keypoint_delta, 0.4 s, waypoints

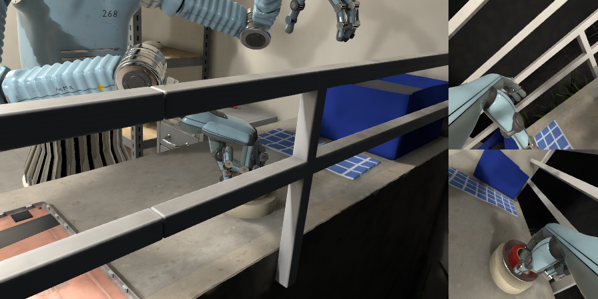R 39 297 620, 0 100 0, 97 0 23, 0, tips 19 77 127, 17 110 127, 6 70 80, -10 64 58, -22 63 51. L 194 57 852, 0 100 0, -69 0 73, 108, tips 16 -23 126, 25 -155 127, 7 -155 127, -11 -156 122, -28 -156 103. Camera 348, 2 37 93, 100 -6 0

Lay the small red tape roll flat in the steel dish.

R500467500t499500500i501500500m500500499r500500500l500500499 L500500500
